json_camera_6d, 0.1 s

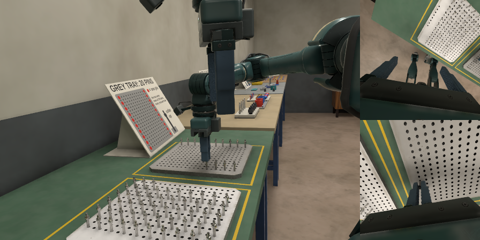R 75 105 824, 6 98 20, 35 -21 91, 7. L 56 -31 395, 7 98 19, 3 -20 98, 110. Base. Camera 319, -7 -98 -19
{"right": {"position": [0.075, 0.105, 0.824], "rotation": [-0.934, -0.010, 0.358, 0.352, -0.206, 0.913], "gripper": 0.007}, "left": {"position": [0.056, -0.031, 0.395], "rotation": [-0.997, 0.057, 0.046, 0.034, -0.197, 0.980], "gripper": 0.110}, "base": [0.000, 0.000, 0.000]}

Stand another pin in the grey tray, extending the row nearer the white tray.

{"right": {"position": [0.075, 0.107, 0.824], "rotation": [-0.934, -0.010, 0.358, 0.353, -0.205, 0.913], "gripper": 0.000}, "left": {"position": [0.056, -0.031, 0.395], "rotation": [-0.997, 0.057, 0.046, 0.034, -0.197, 0.980], "gripper": 0.110}, "base": [0.000, 0.000, 0.000]}
